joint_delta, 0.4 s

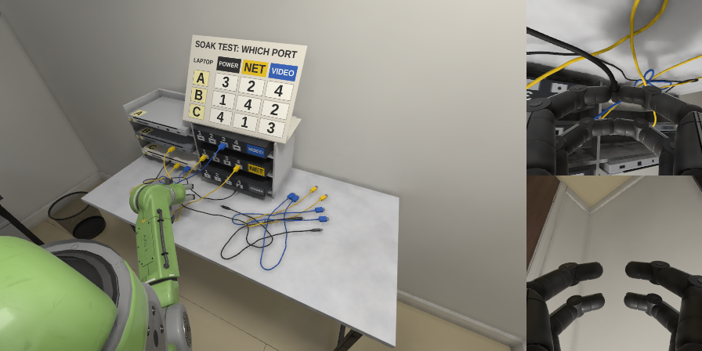R joints 22 -5 77 81 58 -155 -17, 510 -410 1102, 50 -35 -79, 57 82 0, 20, tips 18 -18 131, 18 18 130, -18 18 131, -18 -18 131. L joints 45 -27 78 58 34 -71 -89, 518 556 902, 67 37 -64, -47 88 1, 5, tips 19 11 130, 18 -11 130, -18 -5 129, -18 5 129. Torso joints 644. Base. Head 25 41. Camera 109 35 1499, 68 32 -66, 42 -91 0

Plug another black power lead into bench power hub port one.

R500501499500499500500501i500500500m500500500r500499500 L592663437375788349238495t500487491i500519487m500517488r500482487
